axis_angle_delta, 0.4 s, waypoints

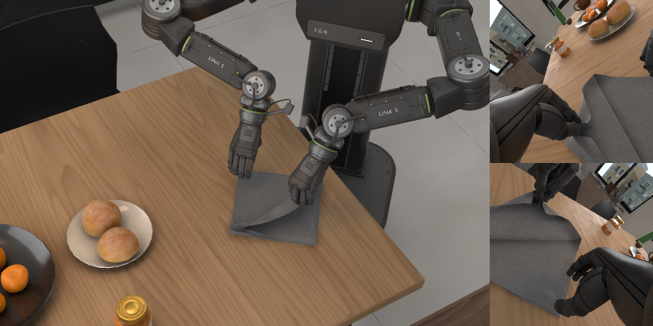R 493 -145 46, 0 0 -100, 100 -1 0, 39, tips 13 13 105, 18 64 106, 3 65 105, -10 65 102, -23 69 92. L 581 -12 84, 4 -1 -100, -91 40 -4, 0, tips 12 -32 105, 17 -42 105, 4 -41 106, -11 -38 102, -23 -40 92. Camera 1754 118 1490, -65 -14 -74, -26 97 4

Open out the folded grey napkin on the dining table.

right position: 0.0 0.2 -0.8; rotation: 0.38 -0.90 0.18 0.1; gripper: 2.6; thumb: 0.0 0.7 0.0; index: 0.0 -0.8 0.0; middle: 0.0 -0.6 0.0; ring: 0.0 -0.7 0.0; little: 0.0 -0.9 0.0
left position: 0.0 0.0 0.0; thumb: 0.2 -1.5 -0.5; index: -0.1 1.0 -0.3; middle: 0.0 0.4 -0.2; ring: 0.0 0.0 0.0
